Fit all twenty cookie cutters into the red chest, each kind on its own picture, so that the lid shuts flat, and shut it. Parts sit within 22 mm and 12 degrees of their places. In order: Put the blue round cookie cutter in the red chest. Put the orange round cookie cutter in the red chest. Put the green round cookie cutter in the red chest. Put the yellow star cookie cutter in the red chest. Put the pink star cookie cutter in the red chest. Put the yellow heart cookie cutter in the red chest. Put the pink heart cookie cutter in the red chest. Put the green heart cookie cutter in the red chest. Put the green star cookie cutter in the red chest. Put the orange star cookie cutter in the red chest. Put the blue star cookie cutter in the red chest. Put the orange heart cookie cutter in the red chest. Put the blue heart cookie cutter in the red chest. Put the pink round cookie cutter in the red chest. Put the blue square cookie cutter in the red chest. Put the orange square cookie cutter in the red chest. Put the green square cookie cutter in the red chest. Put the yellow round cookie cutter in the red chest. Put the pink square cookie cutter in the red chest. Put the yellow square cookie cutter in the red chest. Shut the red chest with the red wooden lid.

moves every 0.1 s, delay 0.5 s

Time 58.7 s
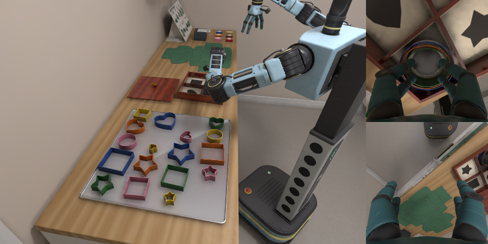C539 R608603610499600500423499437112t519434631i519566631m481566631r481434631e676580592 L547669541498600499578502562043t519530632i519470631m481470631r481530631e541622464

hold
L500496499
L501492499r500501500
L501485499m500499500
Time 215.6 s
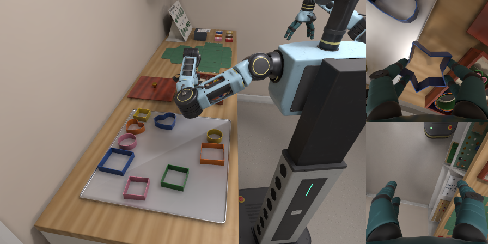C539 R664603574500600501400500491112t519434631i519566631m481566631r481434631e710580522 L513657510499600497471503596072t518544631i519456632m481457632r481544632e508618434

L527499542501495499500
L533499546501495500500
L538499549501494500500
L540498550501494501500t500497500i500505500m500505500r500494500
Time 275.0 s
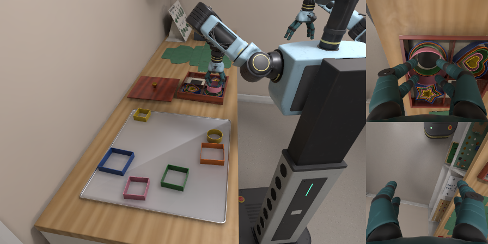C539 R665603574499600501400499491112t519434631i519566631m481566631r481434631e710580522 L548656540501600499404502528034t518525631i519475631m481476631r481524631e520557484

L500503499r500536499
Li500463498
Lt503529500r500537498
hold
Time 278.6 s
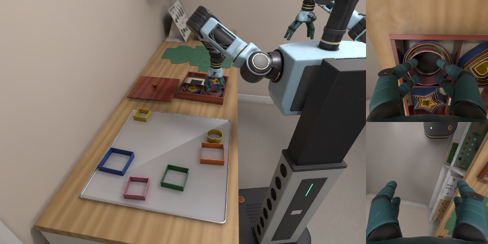C539 R664603574499600501400499491112t519434631i519566631m481566631r481434631e710580522 L547665540502600499404502528034t518526631i519475631m481477631r481525631e521561488

hold
hold
hold
hold
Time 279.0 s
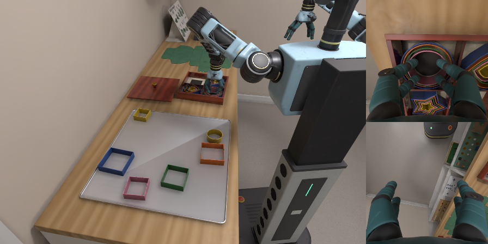C539 R664603574499600501400499491112t519434631i519566631m481566631r481434631e710580522 L547668540502600499404502528034t519526631i519475631m481477631r481525631e521562489

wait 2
Lt505532499
Lt502512501i500483501m500482502r500517501
Lt500498500i500502500m500502500r500498500
Lt500492498i500512497m500511497r500488497
Lt500488497i500517495m500516495r500483495
Lt500489497i500516495m500515495r500484495
Lt500503501i500494502m500494502r500506502
hold
Lm500489504
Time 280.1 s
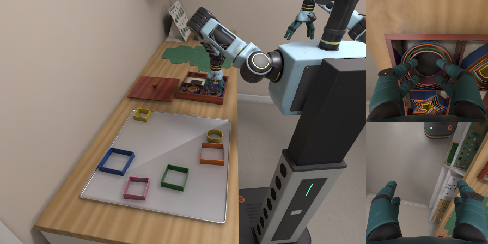C539 R664603574499600501400499491112t519434631i519566631m481566631r481434631e710580522 L547668540502600499404502528034t519525631i519475631m481477631r481525631e521562489

hold
Lt500501501
hold
L500498499
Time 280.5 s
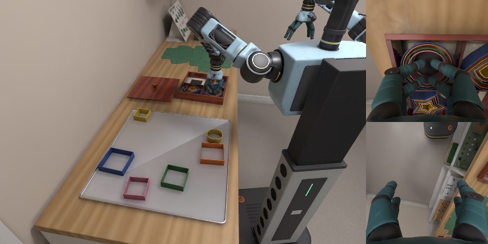C539 R665603574499600501400499491112t519434631i519566631m481566631r481434631e710580522 L547668540502600499404502528010t519515629i519489627m481490627r481511627e521562489

L500496499
L500490499
L500483499
L500479499
L500479498t500502500i500498500m500497500r500502500
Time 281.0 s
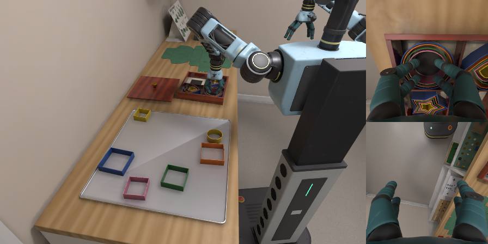C539 R665603574499600501400499491112t519434631i519566631m481566631r481434631e710580522 L547668540502600499404502528027t519522631i519479631m481479631r481521631e521562489

L497484495
L492490492i500498500r500502500
L484495485t500503500i500496500m500496500r500504500e487502483
L475499477t500502500i500498500m500498500r500502500
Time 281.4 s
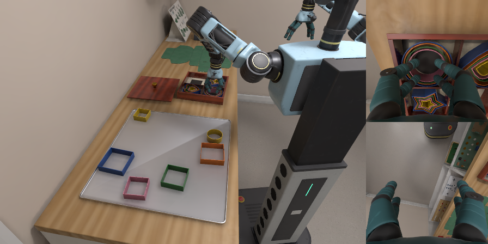C539 R664603574499600501400499491112t519434631i519566631m481566631r481434631e710580522 L547665541502600499404502528027t519522631i519478631m481479631r481522631e521561488

L467499471t500505500i500495500m500495500r500505500
L461499466t500502500i500498500m500498500r500502500
L458499463t500505500i500494500m500495500r500506500
L457500462t500502500i500498500m500498500r500502500
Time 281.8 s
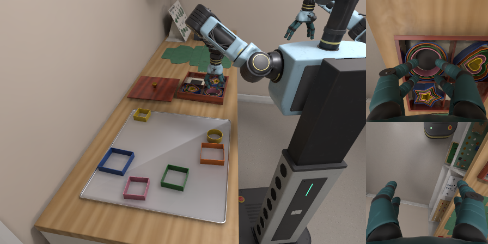C539 R665603574499600501400499491112t519434631i519566631m481566631r481434631e710580522 L546659540502600499404502528030t519524631i519477631m481476631r481523631e519558484

L457500461t500506500i500494500m500494500r500506500
L457500459t500502500i500498500m500498500r500502500
L457499458t500506500i500494500m500494500r500506500
L456498457t500502500i500498500m500497500r500503500
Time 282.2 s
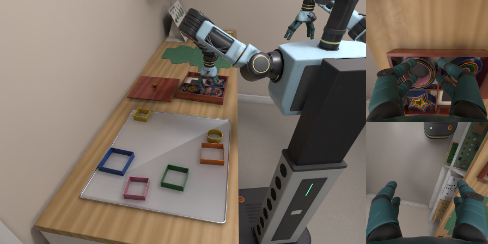C539 R664603574499600501400499491112t519434631i519566631m481566631r481434631e710580522 L536659531502600500404502528039t519528631i519473631m481473631r481527631e512560472

L455499456t500506500i500493500m500493500r500507500
L455500455
L456500454
L457499454
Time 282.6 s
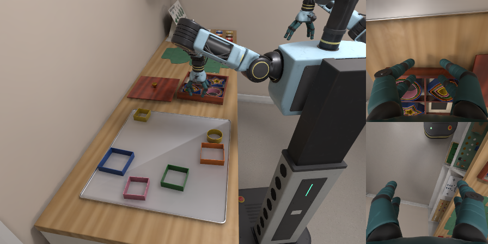C539 R664603574499600501400499491112t519434631i519566631m481566631r481434631e710580522 L521659518503600500404503528048t519532631i519468631m481468631r481532631e506562455

L458498455
L459498455
L460498454
L460498453
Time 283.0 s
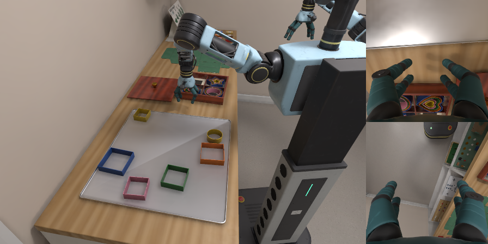C539 R664603574499600501400499491112t519434631i519566631m481566631r481434631e710580522 L506659504503600500404502528058t519538631i519463631m481463631r481537631e509556444

L460498453
L461499454
L462499454
L462499454
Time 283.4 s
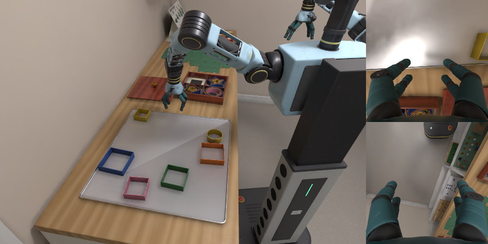C539 R664603574499600501400499491112t519434631i519566631m481566631r481434631e710580522 L491659489502600500404502528061t519539631i519461631m481461631r481539631e512553436

L462499454
L463499453
L464499453
L464499453
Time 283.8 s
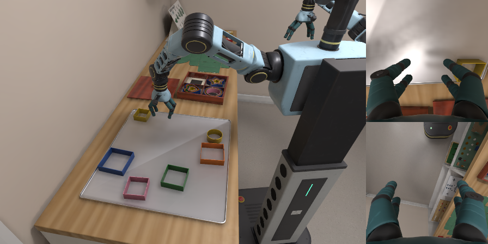C539 R664603574499600501400499491112t519434631i519566631m481566631r481434631e710580522 L477659473502600500404502528061t519539631i519461631m481461631r481539631e514553429

L464499452
L465499451
L465498450
L466498448
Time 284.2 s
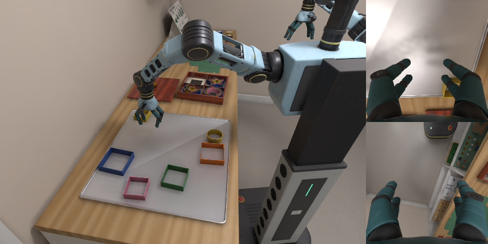C539 R664603574499600501400499491112t519434631i519566631m481566631r481434631e710580522 L463659457502600500404502528061t519539631i519461631m481461631r481539631e514557424

L467499450
L470501453
L475505460
L480509467
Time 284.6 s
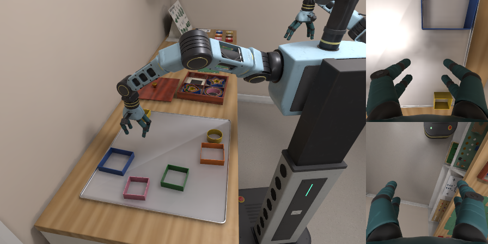C539 R664603574499600501400499491112t519434631i519566631m481566631r481434631e710580522 L451659441502600500404502528061t519539631i519461631m481461631r481539631e512563421

L487513478
L492514487
L496512494
L499508498
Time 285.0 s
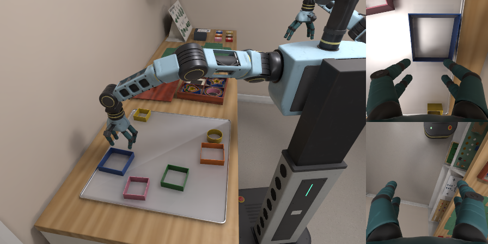C539 R664603574499600501400499491112t519434631i519566631m481566631r481434631e710580522 L439659424503600500404503528061t519539631i519461631m481461631r481539631e508573421

hold
hold
hold
hold
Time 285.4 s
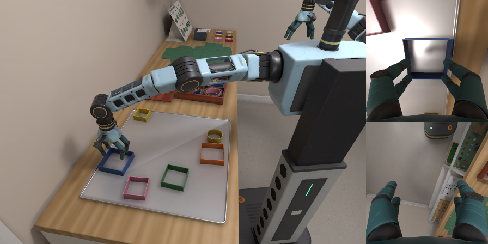C539 R664603574499600501400499491112t519434631i519566631m481566631r481434631e710580522 L434663415502600500404502528062t519539631i519461631m481461631r481539631e505584424

hold
hold
L502499500
hold
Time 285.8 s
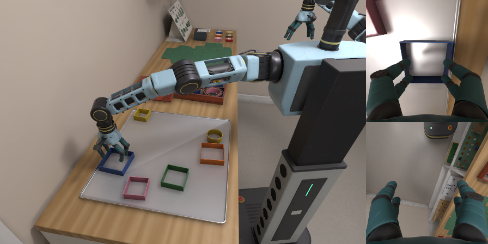C539 R664603574499600501400499491112t519434631i519566631m481566631r481434631e710580522 L433666414502600499404502528062t519539631i519461631m481461631r481539631e505587425

hold
L502499499
hold
hold
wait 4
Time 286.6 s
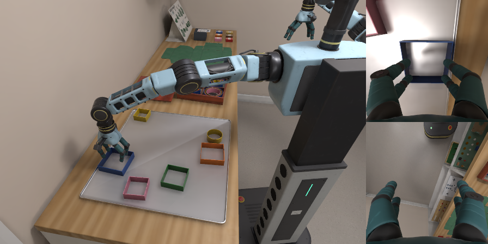C539 R664603574499600501400499491112t519434631i519566631m481566631r481434631e710580522 L433666415502600499404502528062t519539631i519461631m481461631r481539631e505586425

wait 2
L502501499
L503504498
L503507498
L502510499500499500500
L501511500
L501510500
L501508499
L501505499t500506500i500494500m500494500r500506500
L502503499t500507500i500493500m500493500r500507500
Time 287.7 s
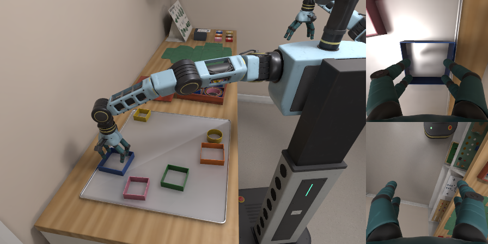C539 R664603574499600501400499491112t519434631i519566631m481566631r481434631e710580522 L434667414502600499404502528062t519539631i519461631m481461631r481539631e505587425

hold
hold
Li500496500r500503500
Lt500503499m500496500
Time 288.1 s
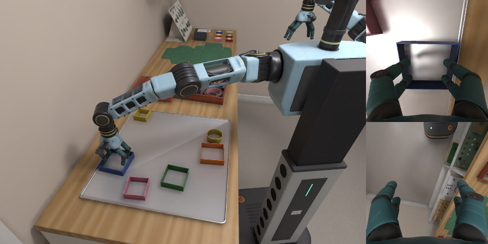C539 R664603574499600501400499491112t519434631i519566631m481566631r481434631e710580522 L434671414502600499404502527062t519539631i519461631m481461631r481539631e504590426

Lt500504499i500495500m500495500r500504500
Li500494500
Lt500505500m500494500r500505500
Li500493500m500494499
Li500492500m500493499r500506500
Lt500505500m500492499
Lt500506499i500491499r500507499
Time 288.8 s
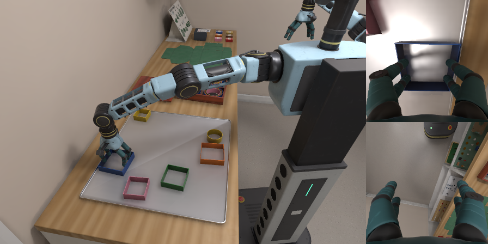C539 R664603574499600501400499491112t519434631i519566631m481566631r481434631e710580522 L434672414502600499404502527070t519544631i519457631m481457631r481544631e504591426

L501499499m500491499
L501496499t500507499i500490499
L501493499i500489499m500490499r500508499
L502489499
L502487499t500508499i500488498m500489498r500509499
L501488499
L501492499t500509499i500487498m500488498r500510499
Li500486498
Lm500487499r500511499
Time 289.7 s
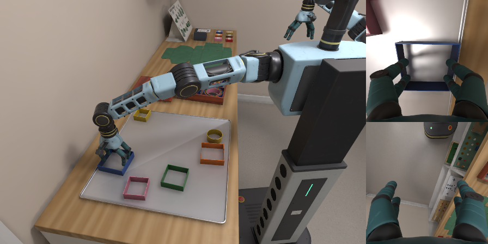C539 R664603574499600501400500491112t519434631i519566631m481566631r481434631e710580522 L434670414502600499404502527070t519544631i519457632m481457631r481544631e504590426

Lt500510499i500485498m500486499
hold
Li500484498m500485498r500512498
Lt500511498
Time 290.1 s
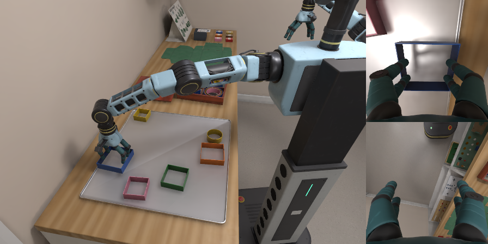C539 R664603574499600501400499491112t519434631i519566631m481566631r481434631e710580522 L434667414502600499404502527070t519544631i519457631m481457631r481544631e505587425

L501498499i500483497r500513498
L501496499m500484497
L502492500t500512499i500482497r500514498
L502484500t500513499m500483497
L503478501i500481497r500515498
L504474502m500482497
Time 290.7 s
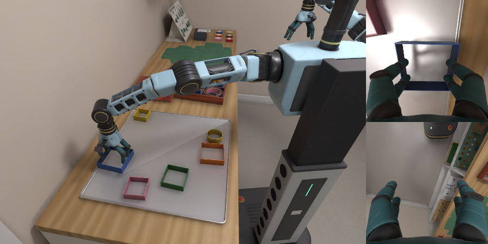C539 R664603574499600501400499491112t519434631i519566631m481566631r481434631e710580522 L434667414502600499404502527070t519544631i519457631m481457631r481543631e505587425

L506476508t500514498i500480496r500516497
L508481516m500481496e507478493
L512488526i500479496
L515494537t500515498m500480496r500517497
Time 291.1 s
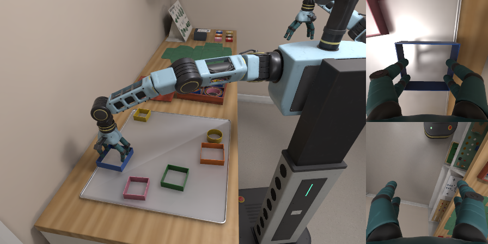C539 R664603574499600501400500491112t519434631i519566631m481566631r481434631e710580522 L433664414502600499404502527071t519544631i519457631m481457631r481544631e505585424

L519497545i500478495
L522499551r500518497
L523499553t500515497i500477495m500480496
L524499554t500496500i500504501m500504501r500497501
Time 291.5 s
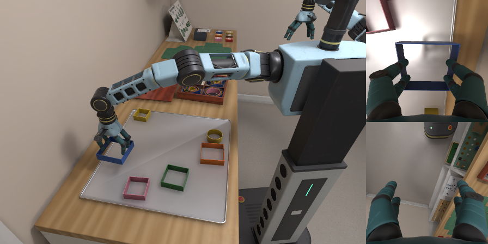C539 R664603574499600501400500491112t519434631i519566631m481566631r481434631e710580522 L435657418502600499404502527071t519544631i519457631m481456631r481544631e507577422

L524499555t500489501i500514503m500513502r500488502
L524499555t500489502i500516504m500514503
L524499555i500510502r500492501
L525499554m500505501
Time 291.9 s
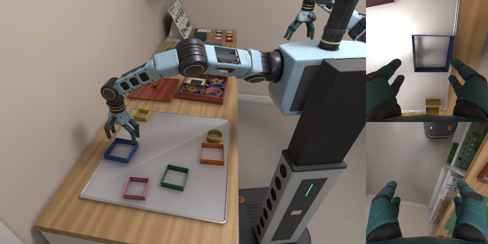C539 R664603574499600501400500491112t519434631i519566631m481566631r481434631e710580522 L441656433501600498404502527100t519557630i519440628m481441629r481557629e509568422

L526499554e497498513
L527499554
L528499553i500501500
L529499553
